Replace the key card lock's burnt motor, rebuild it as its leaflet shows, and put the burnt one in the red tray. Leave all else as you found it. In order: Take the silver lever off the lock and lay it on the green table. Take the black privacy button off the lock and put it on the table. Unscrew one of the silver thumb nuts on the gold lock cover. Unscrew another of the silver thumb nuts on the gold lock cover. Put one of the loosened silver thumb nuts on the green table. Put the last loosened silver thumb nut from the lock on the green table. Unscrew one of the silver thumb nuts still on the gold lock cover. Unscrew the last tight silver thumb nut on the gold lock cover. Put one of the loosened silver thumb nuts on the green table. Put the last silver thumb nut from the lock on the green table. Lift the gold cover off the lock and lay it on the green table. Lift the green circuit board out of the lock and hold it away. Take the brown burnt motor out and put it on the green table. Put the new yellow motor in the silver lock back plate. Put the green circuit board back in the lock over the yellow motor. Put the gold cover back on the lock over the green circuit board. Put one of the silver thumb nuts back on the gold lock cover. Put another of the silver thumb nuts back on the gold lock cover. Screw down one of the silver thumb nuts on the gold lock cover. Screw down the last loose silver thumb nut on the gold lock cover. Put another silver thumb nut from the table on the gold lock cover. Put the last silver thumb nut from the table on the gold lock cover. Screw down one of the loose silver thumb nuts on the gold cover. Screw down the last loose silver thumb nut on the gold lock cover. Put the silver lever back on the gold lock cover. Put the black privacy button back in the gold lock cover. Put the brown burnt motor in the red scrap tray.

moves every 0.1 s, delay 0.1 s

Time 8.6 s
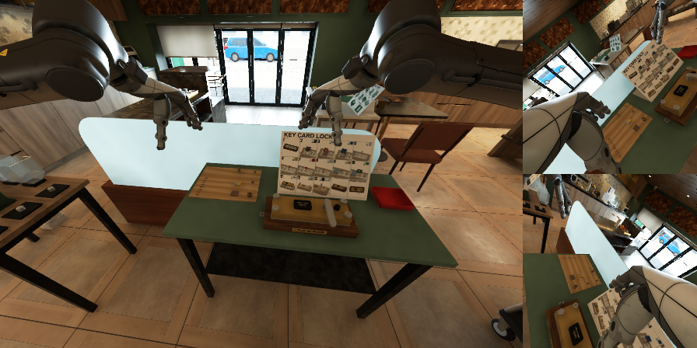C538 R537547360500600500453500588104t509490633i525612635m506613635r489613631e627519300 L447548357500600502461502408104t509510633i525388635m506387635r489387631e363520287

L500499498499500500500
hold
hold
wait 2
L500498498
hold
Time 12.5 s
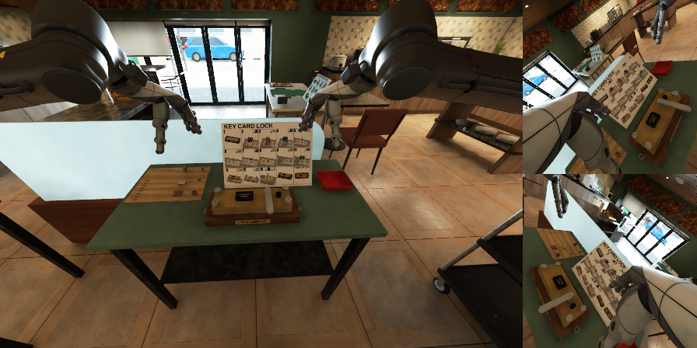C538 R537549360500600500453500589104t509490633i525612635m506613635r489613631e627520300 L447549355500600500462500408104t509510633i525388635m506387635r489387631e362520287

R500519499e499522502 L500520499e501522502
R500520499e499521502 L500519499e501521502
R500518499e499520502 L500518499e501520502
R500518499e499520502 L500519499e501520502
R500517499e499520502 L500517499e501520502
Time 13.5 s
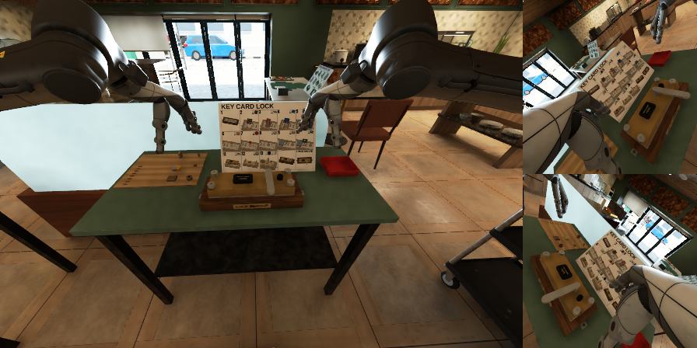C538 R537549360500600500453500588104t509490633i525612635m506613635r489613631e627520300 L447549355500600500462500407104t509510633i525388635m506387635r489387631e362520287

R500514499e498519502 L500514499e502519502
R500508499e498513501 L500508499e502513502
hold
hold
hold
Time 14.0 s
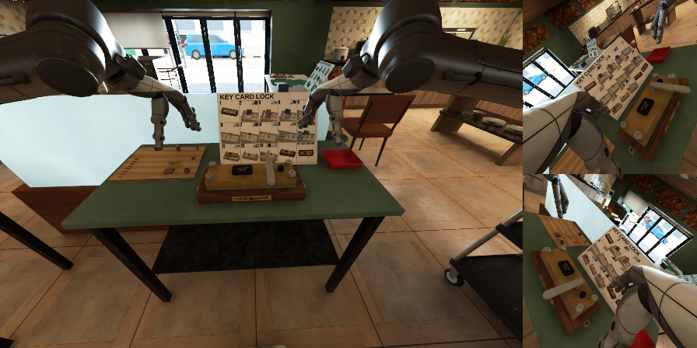C538 R537546360500600500453500588104t509490633i525612635m506613635r489613631e627519300 L447547355500600500462500408104t509510633i525388635m506387635r489387631e363519287

hold
hold
hold
Rr500495501
Rr499471498
Ri501500500r499437474
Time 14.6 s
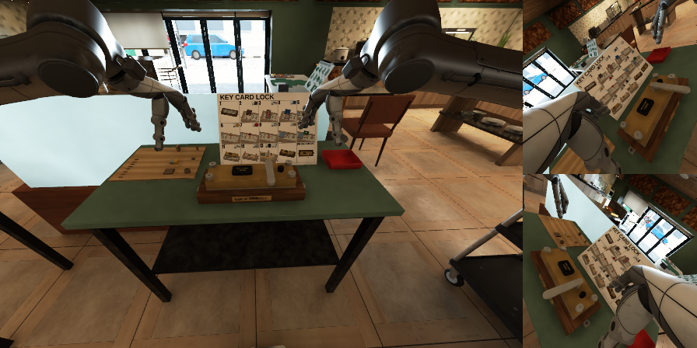C538 R537547360500600500453500588104t509490633i525612635m506613635r489609632e627519300 L447547355500600500462500408104t509510633i525388635m506387635r489387631e363519287

Rr501440447
Rr505469449
Rr502493472
Rr499500490
Rr500500495
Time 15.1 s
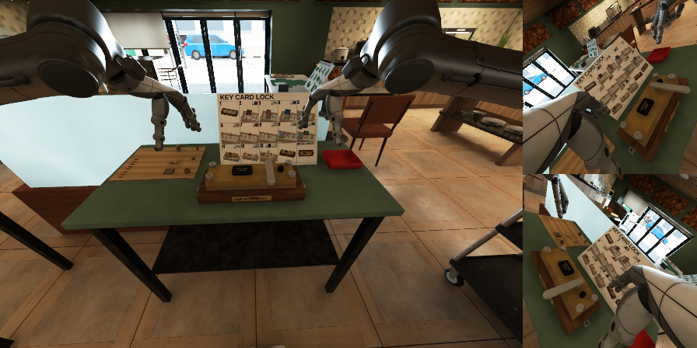C538 R537547360500600500453500588104t509490633i526612635m506613635r490543576e627519300 L447547355500600500462500408104t509510633i525388635m506387635r489387631e363519287

hold
Lr500505501
Lr499529498
Li501500500r499563474
Lr500560447
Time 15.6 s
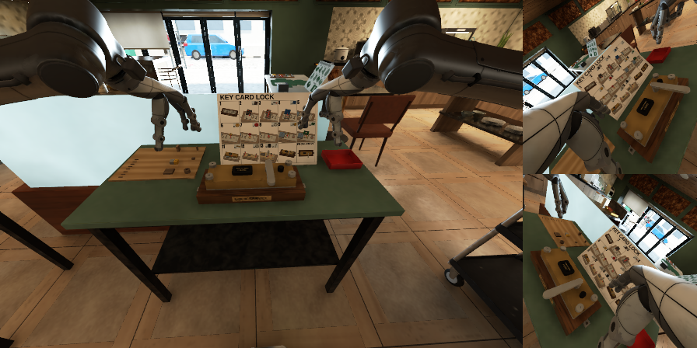C538 R537547360500600500453500588104t509490633i526612635m506613635r490543572e627519300 L447547355500600500462500408104t509510633i525388635m506387635r487409631e363519287

Lr506532450
hold
Lr500502491
Lr500500494
R503502500500499500500t501505501i500497501m500497500 L504500500500502500500t501495501i500503501m500503500
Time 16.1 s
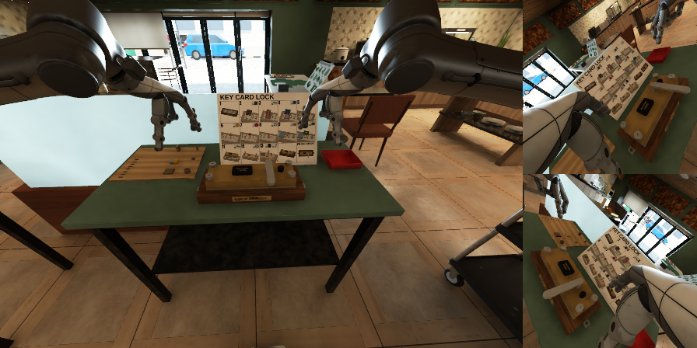C538 R537547360500600500453500588104t509490633i526612635m506613635r490543572e627519300 L447547355500600500462500408104t509510633i526388635m506387635r490458575e363519287

R511508504500496500500t501508501i500493501m500494500 L514503502500508500500t501492501i500507501m500506500
R521514508500493500500t502510500i500490500m500491500 L524505505500513500500t502490500i500510500m500509500
R529519511500490500500t502510500i500490499m500490500 L530507507500516500500t502490500i500510499m500510500
R533522512500489500500t502510500i500491499m500489500 L532508507500518500500t502490500i500509499m500511500
R531522512500490500500t502510500i500491500m500489500 L532508506500518500500t502490500i500509500m500511500
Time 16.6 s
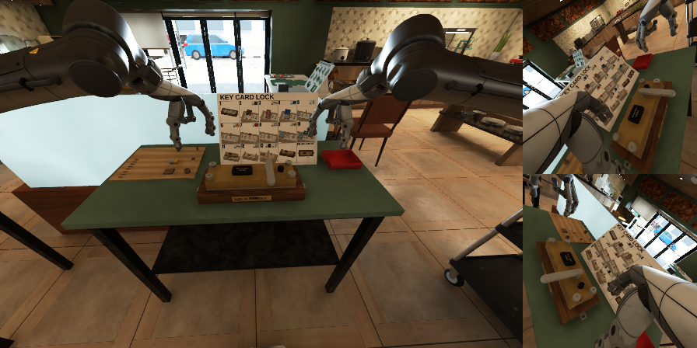C538 R546554364500600499443501582081t511503634i526599635m506601635r490543572e632523295 L457550358500600500444499417081t511497634i526401635m506399635r489457572e367521294

R526520510500491500500t502510500i500490500m500489500 L532507507501518499500t502490500i500510500m500511500
R520515508500492500500t502510500i500490500m500490500 L532507507501517499500t502490500i500510500m500510500
R514509506501495500500t502510500i500490500m500490500 L532507507500517499500t502490500i500510500m500510500
R506503502t502509500i500490500m500490500 L531507507500518500500t502491500i500510500m500510500
Rt501509500i500490500m500489500 L530508507501518500500t500499500i500501500m500501500e524508522
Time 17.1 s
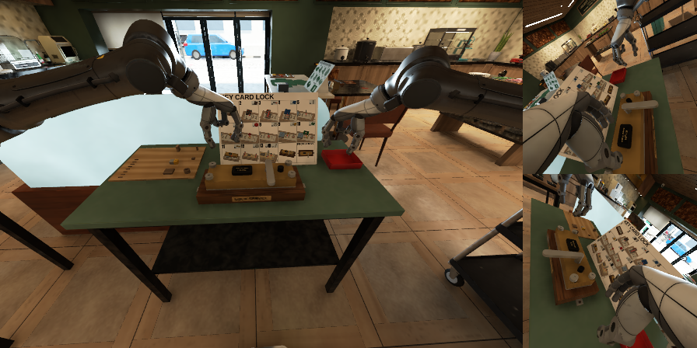C538 R558562369500600500432500574048t513519634i526583635m506584635r490543572e637528289 L475554362500600499420499440049t513481634i526417635m506416635r489457572e377526307

R499499499500500500500t500508499i499495500m500495499r500500499 L529508507501517499500t501483497i499509499m500509498r500499498e525507521
Rt500498500i500500501m501500500 L530507507500517499500t500501500i500502500m500503500r500499500
Rt500498500i500498500m500498500 L530508507500518499500t500500501i500504500m500504500
Rt500499500i500498499m500499500 L531508507500518500500t500493499i500504500m500504500r500501500
Rt502523495i499487497m499489497r500500499 L530509507501517500500t503469490i499514496m500513495r500500497
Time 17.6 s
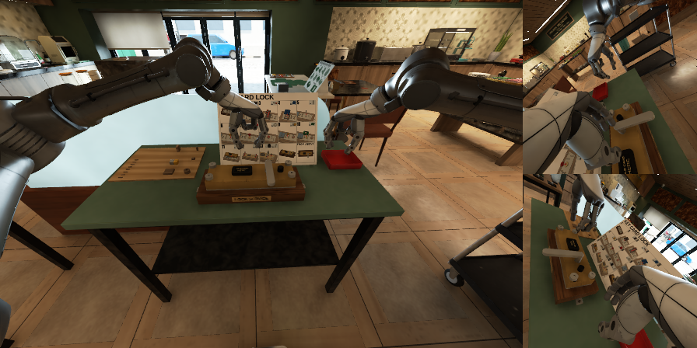C538 R558563369500600500432500573036t514524634i525576636m507576635r490543571e637528289 L491559367500600500404500470036t514476634i525423635m506423635r489456571e392531318

Rt500500501i501500500m500500501r500500501 L529512507501516499500t500501500i500499500m500500501r500501500
Rt499497501i501502501m500501501 L524518506500514499500r500500501
L518522505500511500500
L509522502
L501517499
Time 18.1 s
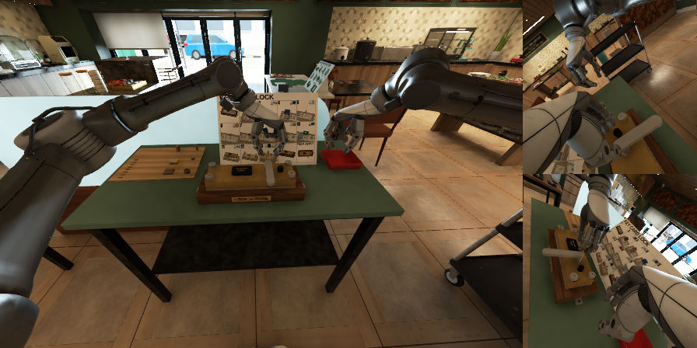C538 R558563369500600500432500574031t515527634i526574635m506574635r490543572e637528289 L505569370500600499400500496033t515473634i525424635m506424636r489457571e407538326

L498508498
hold
hold
hold
L499508498
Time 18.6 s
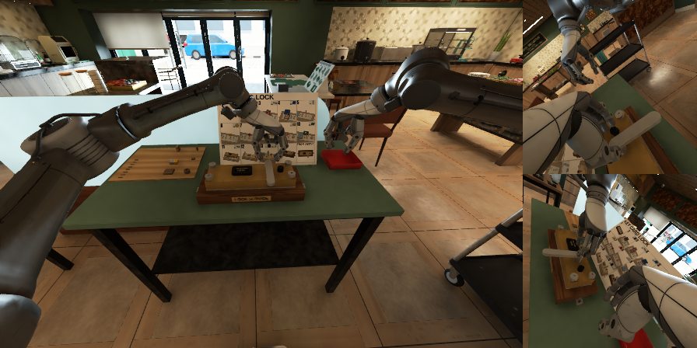C538 R558563369500600500432500574031t515527634i526574635m506574635r490543572e637528289 L505572370500600500400500495034t515474634i525424635m506424636r489457571e407541327

L499517498500501499500e498509500
L498519498
L498514498
L499508498
hold
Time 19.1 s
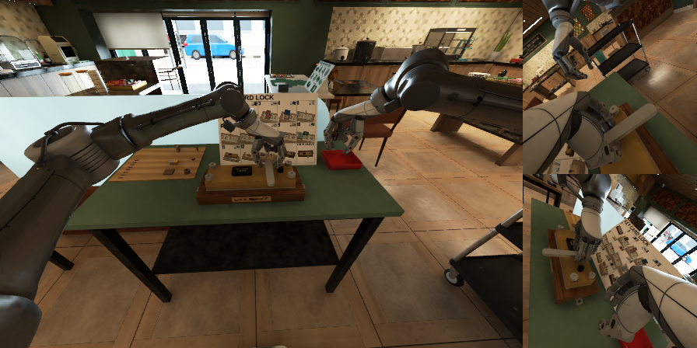C538 R558563369500600500432500574031t515527634i526574635m506574635r490543572e637528289 L504580370500600500400500496034t515474634i525424635m506424636r489457571e406545326

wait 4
L498498500
hold
hold
hold
Lt501497500i500502500m500504499
Lt501495500i500504500m500506499
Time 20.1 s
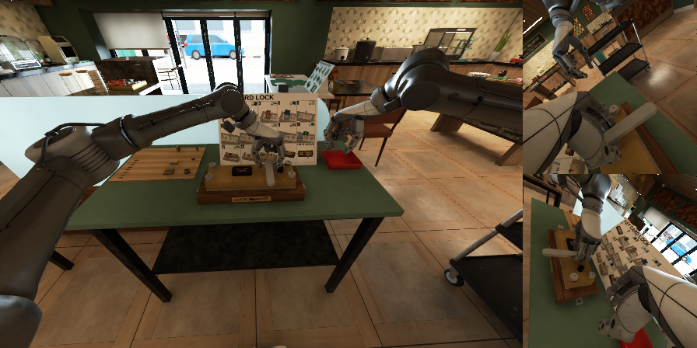C538 R558563369500600500432500574031t515527634i526574635m506574635r490543572e637528289 L504580370501600500400501496034t515474634i525424635m506424636r489457571e406545327

hold
Lt501497500i500504500m500504500
L500498499t500497500i500504500m500499500
Li500504500
Lt500497500i500504500
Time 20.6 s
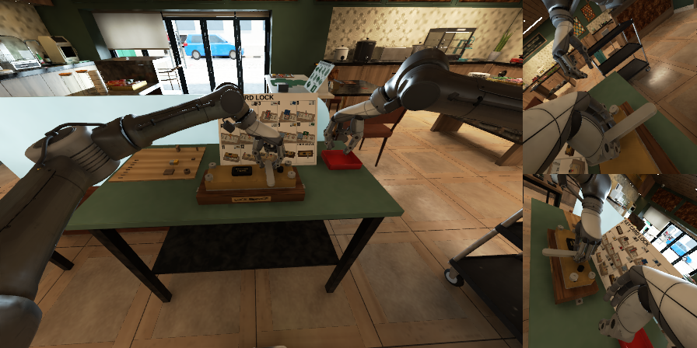C538 R558563369500600500432500574031t515527634i526574635m506574635r490543572e637528289 L505580370501600500400501496023t515469634i525429635m506430635r489457571e406545327

Lt500497500i500499500
Lt500497499i500502499m500502499
L499499498t501488496i499507498m500506498r500500498
Lt502479493i498512497m500510497r500500497
Lt502477492i498513496m500510496r500500497
Lt502477492r500500497
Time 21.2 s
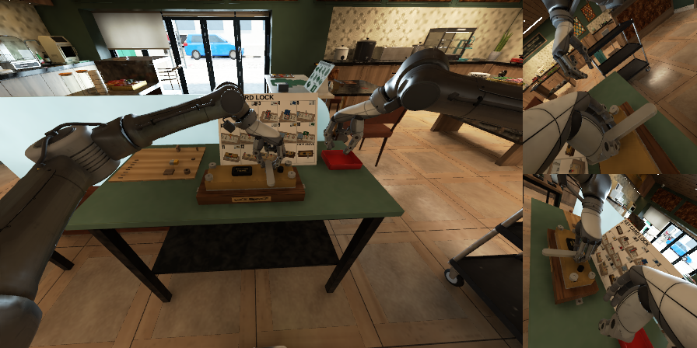C538 R558563369500600500432500574031t515527634i526574635m506574635r490543572e637528289 L505580370501600500400501496018t516465633i525431635m507431634r489457569e406545326

Lt502477492i499513496m500510497r500500497
Lt502477492r500500497
Lt502477492r500499497
Lt502477492r500499497
L499498498t502477492r500499497
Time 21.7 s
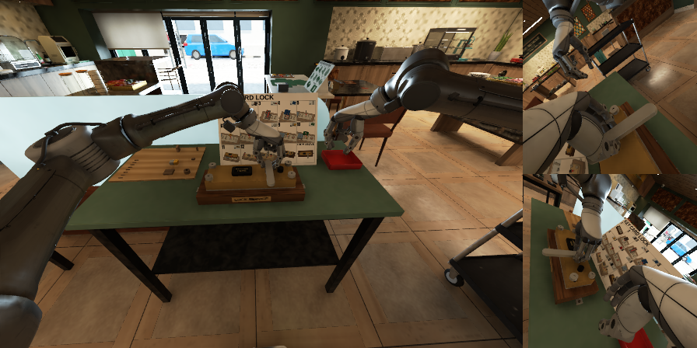C538 R558563369500600500432500574031t515527634i526574635m506574635r490543572e637528289 L505580370501600500400501496018t516465634i526432635m507432635r489456564e406545326

Lt502477492m499510496
L499497498t502477492r500499498
L499496498t502477492
L499496498t502477492r499498499
L499494498t502477492
L499488498t502477492
L499481497t502477492
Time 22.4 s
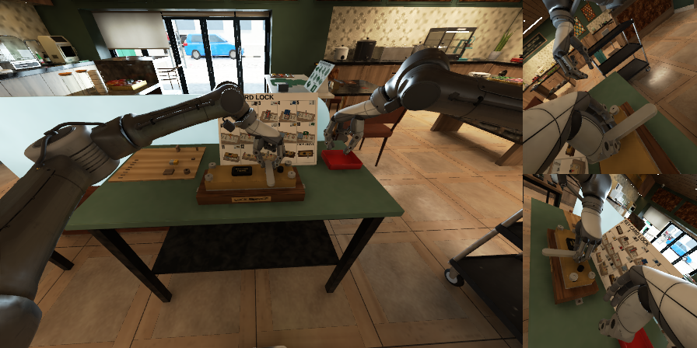C538 R558563369500600500432500574031t515527634i526574635m506574635r490543572e637528289 L504580370500600500400500496018t516465634i526431635m507431635r489453560e406544326

L497474497t502477492
L493470499t502477492
L479471500t502477492
L464478500t502477492
L452488498t502477492e469496485
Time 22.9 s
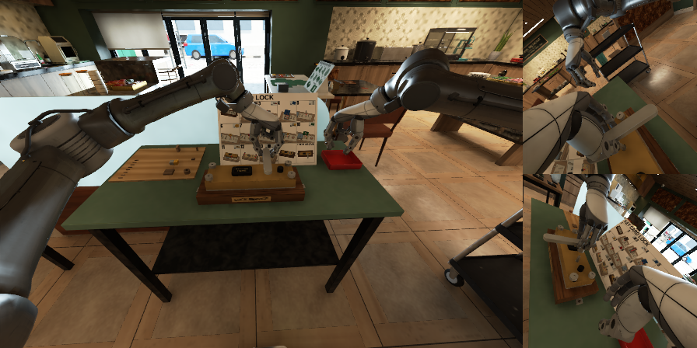C538 R557563369500600500432500574031t515527634i526574635m506574635r490543572e637528289 L500567370501600500400501496018t516465634i526432635m507431635r488453560e404538325

L446497497500500500500t502477492
L444500497502500500500t502477492
R498499499 L444500497503500501500t502477492
R488501500 L444500496503500501500t502477492
R477502501 L444501495503500501500t502477492e466502473
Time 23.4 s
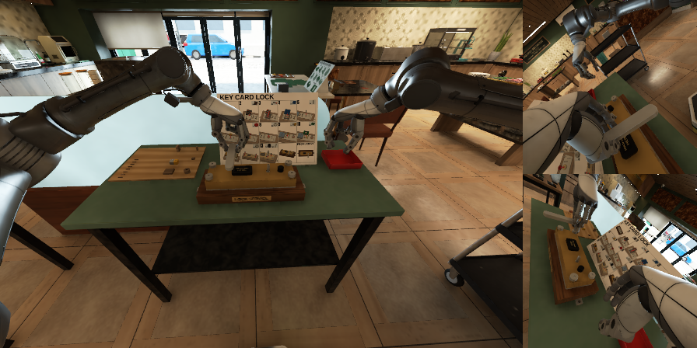C538 R557563369500600500432500574031t515527634i526574635m506574635r490543572e637528289 L473564369501600503400501496018t516465634i526432635m507431635r488453560e385538315

R466503503 L443502496503500501500t502477492e468502472
R459504504 L444503496503500500500t502477492e471501472
R454504505e474503534 L445502497503500500500t502477492
R452504506 L445500497504500501500t502477491
R451505506 L444499497504500501500t502477491m499510495
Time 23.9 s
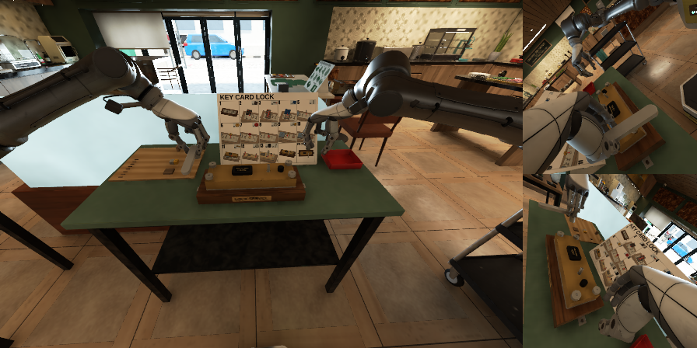C538 R539565372500600499432501574031t515527634i526574635m506574635r490543572e628530302 L444565368501599510400501496018t516465634i526432635m507431635r488453560e367539299

R453508505 L445500497503500501500t502477492
R461513503 L446501496503500501500t502477492
R472518502 L446501496503500501500t502477492
R485520500 L446500497504500501500t502477491m500510496e488499479
R495518500 L446501499504500501500t502477491e491497483
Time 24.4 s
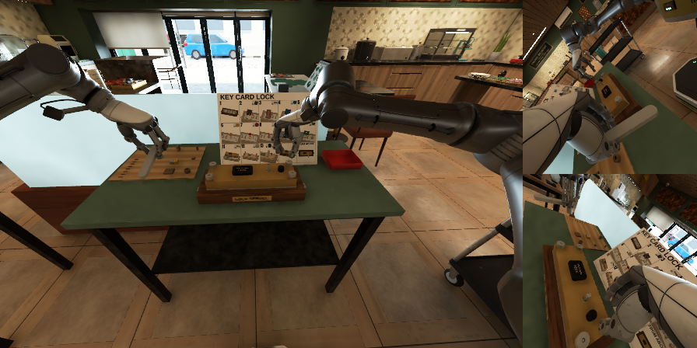C538 R517571375501600499432501574031t515527634i526574635m506574635r490543572e614534317 L414565367500598518400501496018t516465634i526432635m506431634r488453560e357539284

R500511499 L447502499t502477491
L450506498501500501500t502477492
L463522499t502477492
L479539500t502477492
L492548501t502477492
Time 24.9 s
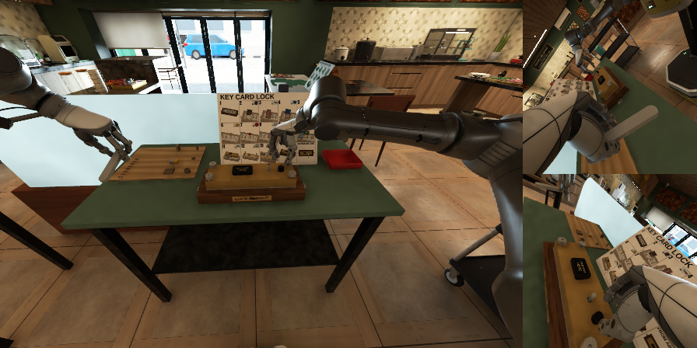C538 R516576375500600500432500574031t515527634i526574635m506574635r490543572e614537319 L387570368500598522400501496018t516465634i526432635m507431634r488453560e352540275

L500547500t502477491e498516496
L503541499t502477491e499513499
L502534498501500500500t502477492
L501526498t502477492
L501517499t502477492
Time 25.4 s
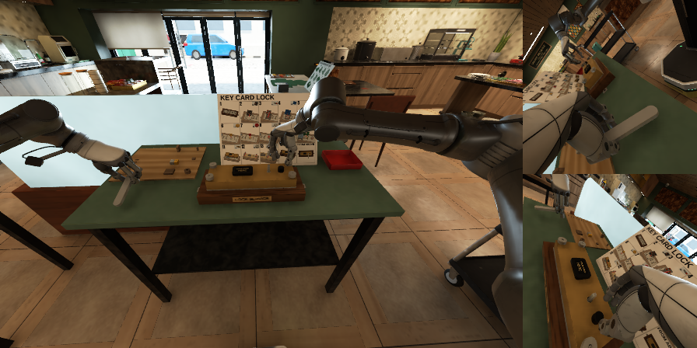C538 R516577375500600500432500574031t515527634i526574635m506574635r490543572e614538319 L385595368500598522400501496018t516465634i526432635m507431634r488453560e351549273

L502507499t502477492
Lt502477492
Lt502477491
Lt502477491
Lt502477492
Lt502477492
R502499500 Lt502477492
R503499500 Lt503477492
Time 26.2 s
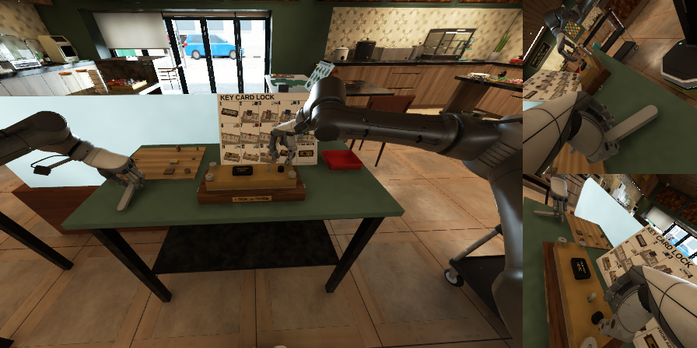C538 R516577375500600500432500574031t515527634i526574635m506574635r490543572e614537319 L385599368500597522400501496018t516465634i526432635m507431634r488453560e350551273

Lt503477492
Lt503477492
Lt503477492
Lt503477492
R501505498 L501500499t501488496i499506498m500505498
R501515498 L501500499500499500500t500499500i500501500m500501500
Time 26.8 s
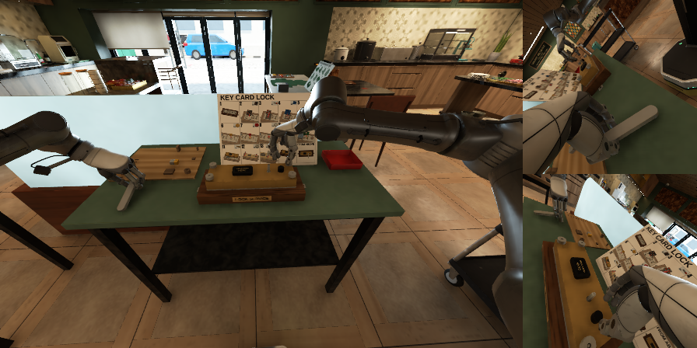C538 R516577375500600500432500574031t515527634i526574635m506574635r490543572e614537318 L385599368500597522400501496018t516466634i526432635m507431634r488453560e350551273

R501520498 Lt500501500i500499500m500499500
R501520498 L500500499
R501513498 Lt500500499i500499500m500499500
R501506498 Li500499500m500499500
L501499498t499505500i500495500m500495500
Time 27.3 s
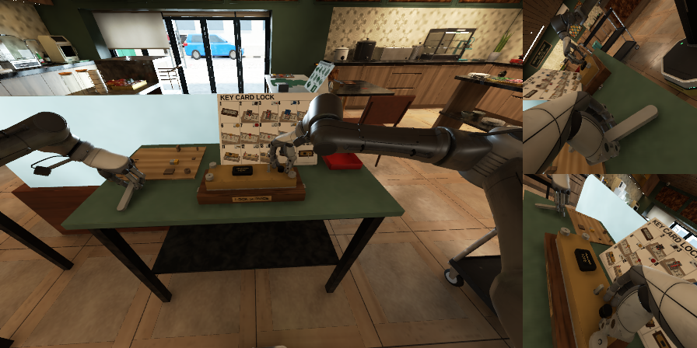C538 R516585375500600500432500573030t515528634i526574635m506574635r490543572e615543318 L385600368500597522400501495022t516468634i526430635m507430634r488453560e350551273

Lt499508501i500494500m500493501r500502505
L501494499t499506501r500501505
Rt500497501 L501485500i499498500m500498500r500501506
Ri499501500 L501475499m500501500r501501505
L500466498r501501505
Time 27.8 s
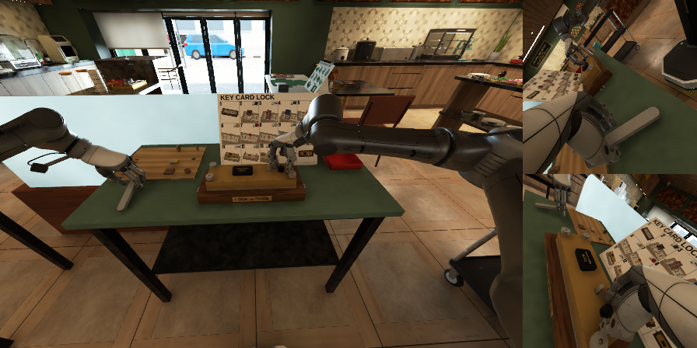C538 R516586374500600500432500573030t515528634i526574635m506574635r490543572e615543318 L385596368500597522400501495035t514475634i526424635m507423635r489455566e350550272

Rt499497501 L503458498500501500500r500501504
Rt499496500 L510453498r500501502e504483507
L522458498498501500500
L537470499496503501500
Ri501500500 L548484500496505501500
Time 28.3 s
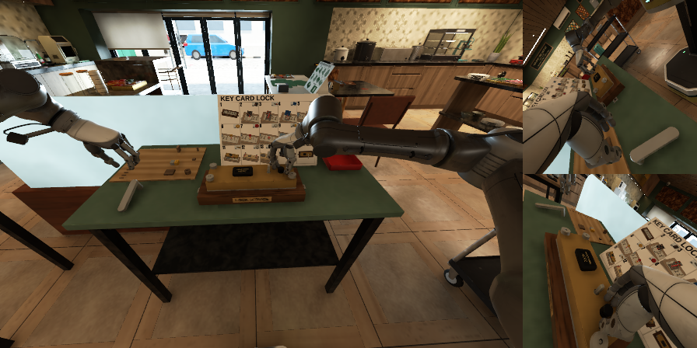C538 R516586375500600500432500573030t515528634i525575635m506574635r490543572e615543319 L391576367500598520400500497035t514475634i525424635m507424635r489456571e352543275

Rt499495501 L553493499496505500500
Rt499495501 L554497497495505500500e514502525
R501499499500500500500t499495501 L553498496495505500500e515502525
Rt499495501 L553498496495505500500e517504527
L553499497496505500500e519503528
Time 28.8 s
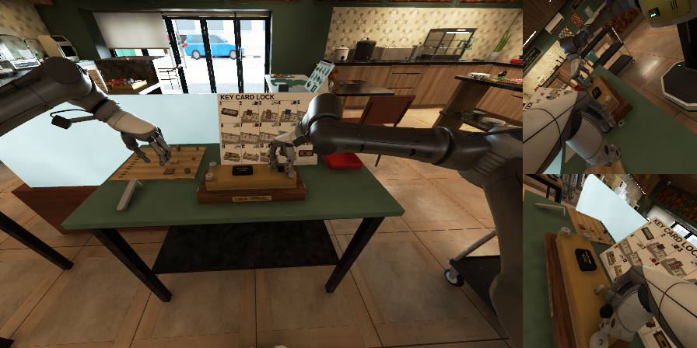C538 R516585374501600499432501573031t515527634i526575635m506574635r490543572e614543319 L419572366500599512400499506035t514475634i525424635m507424635r489456571e358542287

Rt499495500e500499500 L554499497496505500500
L553497496495504499500
L550497496495504499500
R501500498 L545499497496504500500
Rt499494501 L536502498497504500500
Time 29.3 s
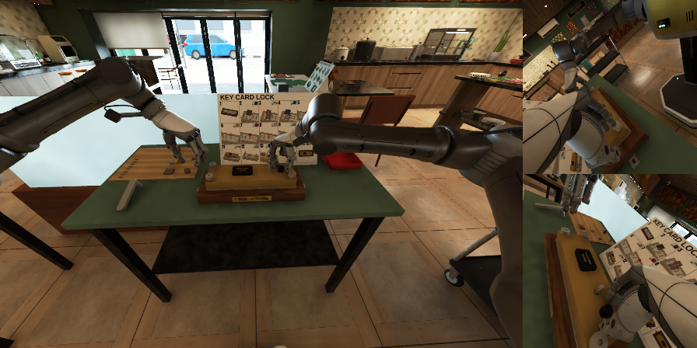C538 R516585374501600499432501574031t515527634i526575635m506574635r490543572e614542318 L446572364500600503401500515035t514475634i525424635m507424635r489456571e369543302

L526506497
L515507497499501499500
L506503498
hold
Rt499494501
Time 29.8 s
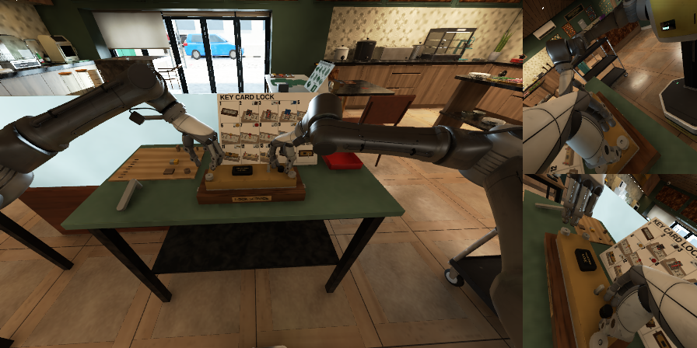C538 R516585374501600499432501573031t515527634i526575635m506574635r490543572e614542318 L456574363501600500402501518035t514475634i525424635m507424635r489457571e376545308

hold
Rt499493501
hold
L501499499
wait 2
L501499498
hold
Rt500499500i500498500m500498500
Rt501504500i500495500m500495500
R502500499t501505500i500495500
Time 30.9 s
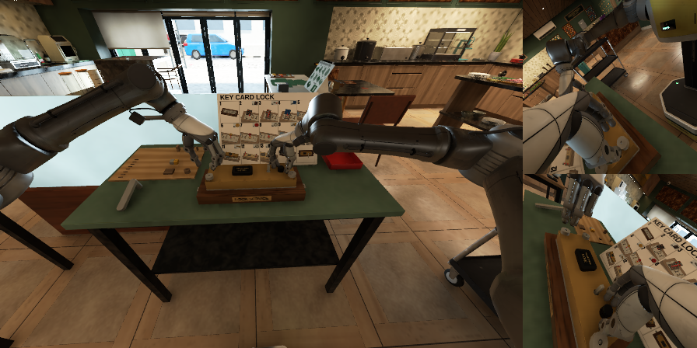C538 R516585374501600499432501573031t515527634i526574635m506574635r490543572e614542318 L456574363501600500402501518035t514475634i525424635m507424635r489457571e376545308

Rt501505500i500495500m500495500
Rt501504500i500495500m500495500
Rt501504500i500495500m500495500
Rt501504500i500494500m500495500
Rt500500499i499500500m500495500
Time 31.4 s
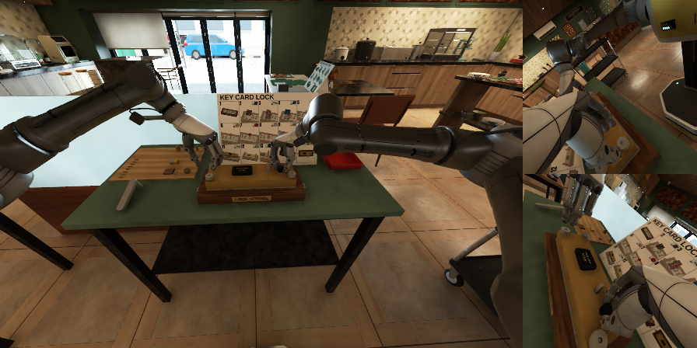C538 R516585374500600499432501574016t516533635i526567636m506565636r490543572e614542318 L456574363501600500402501518035t514475634i525424635m507424635r489456571e376545308

R500499498t500504499i499497499m500498499r500500499
Rt501511497i499494498m500496498r500500497
Rt502518495i499491497m500494496
Rt501515495r500500497 L500499499
R500499499t501512497i498493498m500495498r500500497
Rt501513496i498492497m500494497r500500497
Rt501514496r500500497
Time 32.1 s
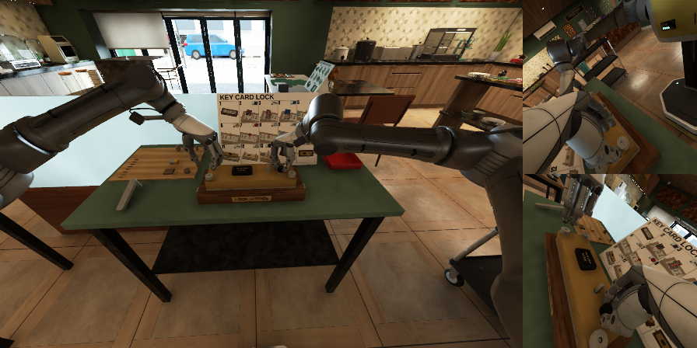C538 R516585374500600500432501573013t516535634i526566636m507564635r490543567e614542318 L456574363501600500402501518035t514475634i525424635m507424635r489457571e376545308

Rt501514496r500500497
Rt501514496r500501497
Rt501514496r500501497
Rt501514496
Rt501514496r499501498
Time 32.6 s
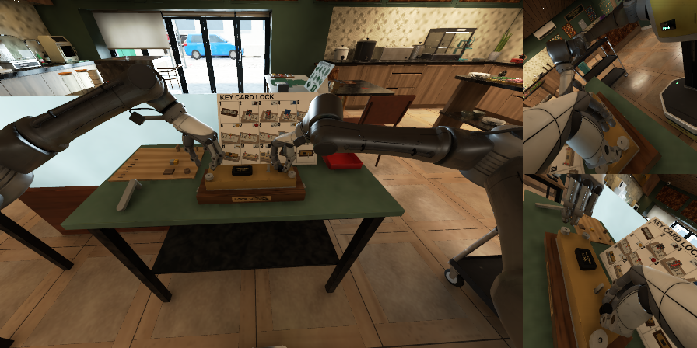C538 R516585374500600499432501573013t516535634i526566635m507564635r490544563e614542318 L456575363501600500402501518035t514475634i525424635m507424635r489456571e376545308

R499498499t501514496
Rt501514496r500502499
Rt501512496i499493498m500496498
Rt501514496m500495498
Rt501512496m500496498
Rt501515496i498492498m500494498 L500500499500505500500
R499497499t501516495 L500501499500512500500
Rt501517495i498491497m499493497 L501502499500517500500
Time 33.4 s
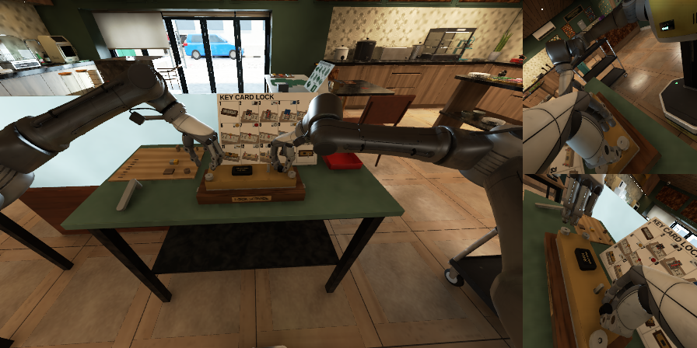C538 R516585374501600499432501574014t516535634i526565636m507564635r489547560e614542318 L456575363501600500402501521035t514475634i525424635m507424635r489457571e376545309

R500496498t501517495 L500502500500518500500
R500492498t501517495 L500501499500518501500
R499485499t501516495 L499501499500519501500e518500513
R502477500500502500500t501516495 L500501499500519500500
R506471501500505500500t501516495 L500502500500518500500
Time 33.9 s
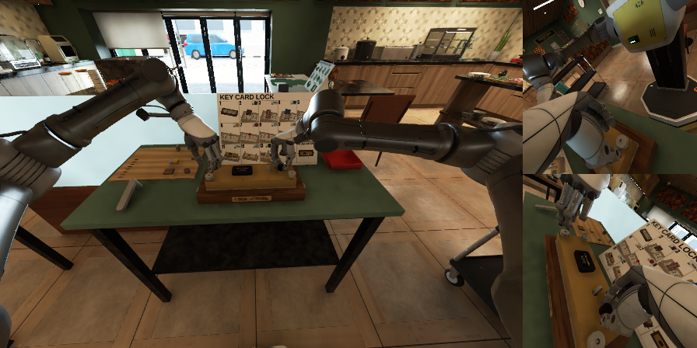C538 R516582374500600500432500573012t516535634i526566636m506563635r489547560e614540318 L456575363501600500414501552035t514475634i525424635m507424635r489457571e383546314

R515473505500509500500t500511497i498493498m501497499 L500501500500518501500
R528481511500514500500t500511497e509487491 L501501499500519501500e518496511
R538491516500517500500t500511497 L501501499500514501500
R543498518500518500500t500511497 L501500499500507501500
R544503518500518500500t500512496
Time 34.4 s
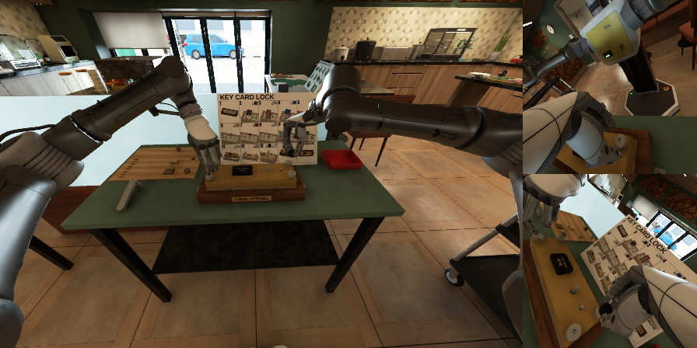C538 R527571379500600499448500586013t516535634i526566636m507563635r489547560e618534314 L456577364500600500435501576035t514475634i525424635m507424635r489457571e391546319

R544505517500519499500t500512496
R537513513500519499500t500514495i498491497m499495498
R527528510500519499500t500516495i498490497
R515540506501517499500t500516495e500519503
R505545502501514499500t500516495m500494497e497522506 Le501498500
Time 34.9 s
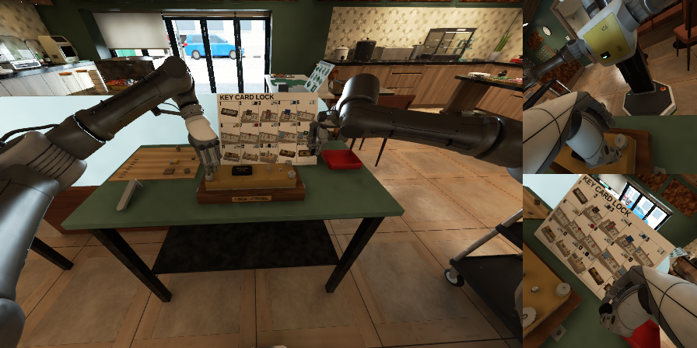C538 R548578388500600499481501598013t516536634i526566636m506563635r489547560e625537308 L456577364500600500437500578035t514475634i525424635m507424635r489457571e392546320

R500544499500509500500t500515495e497525506
R500540499500504500500t500515495i498489496e498522504
R500533499t499510497i499492497m501498499
R500523499t499510497
R500514498t499511497 L499499499
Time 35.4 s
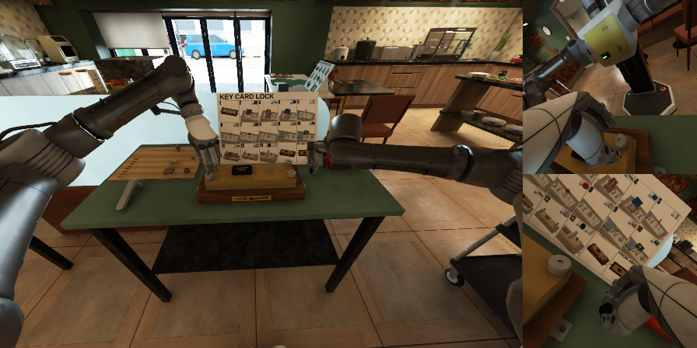C538 R550600388500600499495501600013t516535634i526566636m506563634r489547560e624547310 L456577364500600499437500577035t514475634i525424635m507424635r489457571e392544320

Rt499511497i498493498m500497499
Rt499511497
Rt499511497
Rt499511497
Rt500505499i499496499m500498500
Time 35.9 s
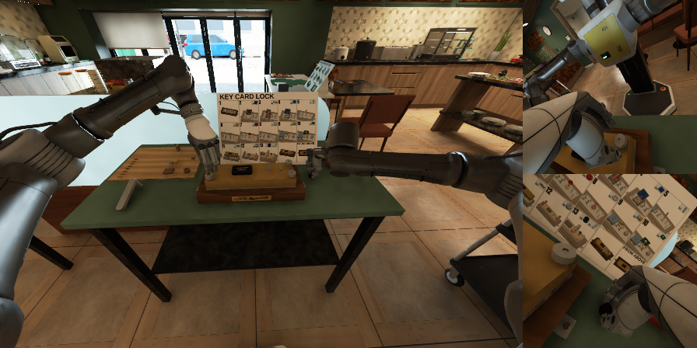C538 R550604388500600499495501600013t516535634i526566636m507564635r489547560e624549310 L456577364500600499437500577035t514475634i525424635m507424635r489457571e392545320

Rt500499500i500499500m500499500
Ri500501500m500501500 L501499499
R499500500
Rt500500499i500501500m500502500
R499499499t500499500i500501500m500502500
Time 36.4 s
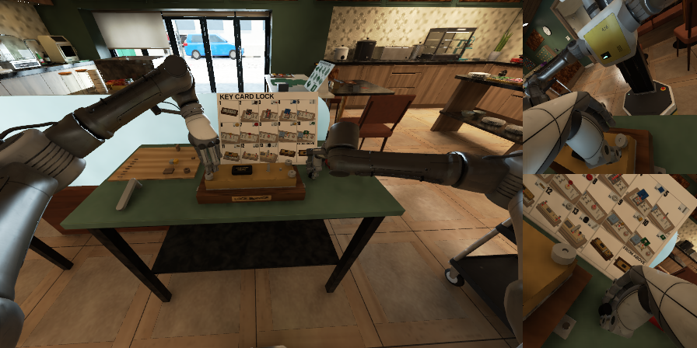C538 R550604388500600499495501600016t516533634i527567636m507564635r489547560e624549310 L456577364500600499437500577035t514475634i525424635m507424635r489457571e392545320

R500499498t499495500i500506500m500506500
Rt499492500i499509499m500509500r500498505
R500493499500501500500m500509500r500497507
R499481499500502500500r500497507
R499467499501505500500i500501500r500499506
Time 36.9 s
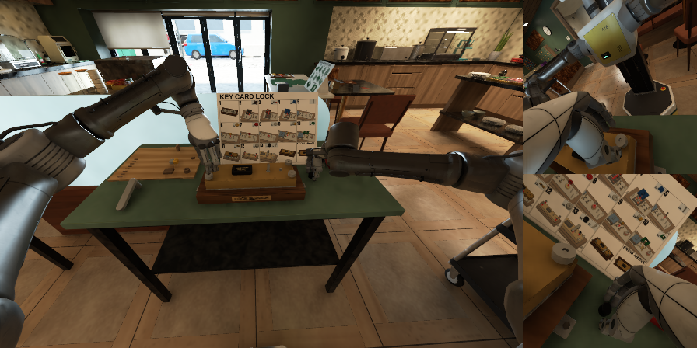C538 R550603388500600499496501600032t515526634i526576635m507574635r489544565e624549310 L456577364500600499437500577035t514475634i525424635m507424635r489457571e392545320

R499457498500511500500
R497451497500516500500
R494449495500518499500i500499500r500500501e484473512
R487454489500518499500
R476464480500518499500
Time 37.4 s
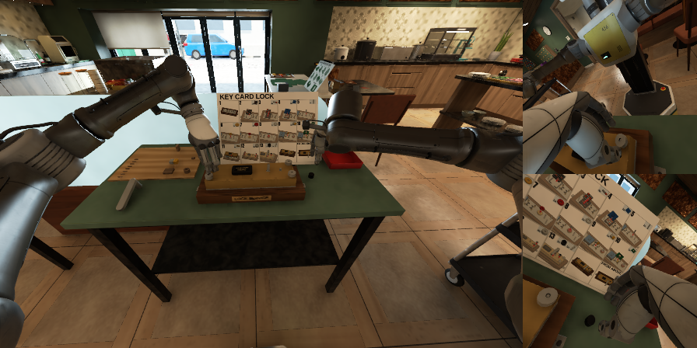C538 R549581387499600500517500598035t514525634i526577635m507576635r489543571e620539313 L456577364500600499437500577035t514475634i525424635m507424635r489457571e392545320

R467478472499518499500
R461490468499518499500e465482522
R462499467499517499500e463472518
R466503468500516499500e463469514
R474508474500513500500e468475510
